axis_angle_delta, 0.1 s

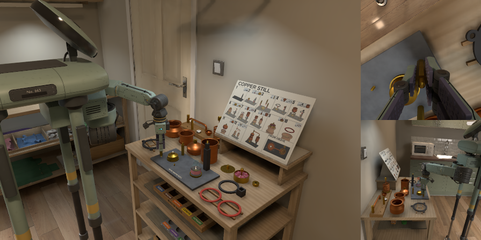R 528 14 71, 0 0 -100, 49 87 0, 13. Base. Camera -121 -1011 715, 56 74 -38, 80 -61 0

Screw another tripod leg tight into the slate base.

position: 0.0 0.0 -0.4; rotation: -0.45 -0.83 -0.32 0.1; gripper: 0.8
